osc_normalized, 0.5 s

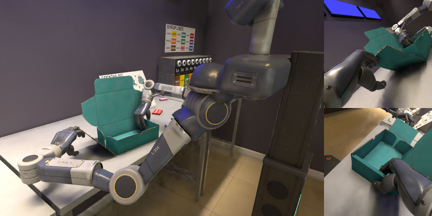R 553 -26 917, -24 -3 -97, -11 99 -1, 3, tips 16 37 124, 20 56 126, 3 53 124, -13 51 121, -27 51 108. L 560 356 955, 45 -65 -61, -31 53 -79, 55, tips 15 -12 124, 21 -82 126, 3 -82 125, -12 -82 122, -27 -84 109. Base. Camera -174 708 1368, 61 -73 -31, -75 -65 4

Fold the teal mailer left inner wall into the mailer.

[0.000, 0.000, 0.000, 0.000, 0.000, 0.000, 0.99, -0.015, -0.006, 0.000, 0.001, -0.007, -0.001, 0.000, 0.000, 0.000, 0.000, 0.000, 0.000, 0.000, 0.000, 0.000, -0.005, -0.166, 0.117, -0.036, -0.020, -0.065, -0.15, 0.000, 0.000, 0.000, 0.000, 0.000, 0.000, 0.000, 0.000, 0.000, 0.000, 0.000, 0.000, 0.000, 0.000, 0.000, 0.000, 0.000, 0.000]
